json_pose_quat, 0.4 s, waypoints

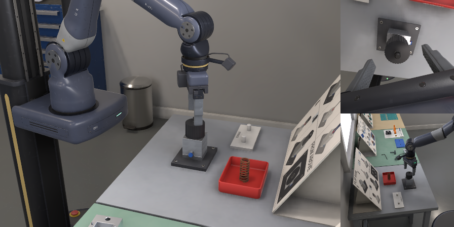R 536 -40 986, 0 0 -100, 60 -80 0, 90. Base. Camera 1002 -923 1423, -48 78 -40, 86 52 -2
{"arm": {"position": [0.536, -0.040, 0.986], "rotation": [0.001, 0.949, 0.315, -0.001], "gripper": 0.090}, "base": [0.000, 0.000, 0.000]}

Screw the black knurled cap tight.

{"arm": {"position": [0.536, -0.040, 1.059]}}
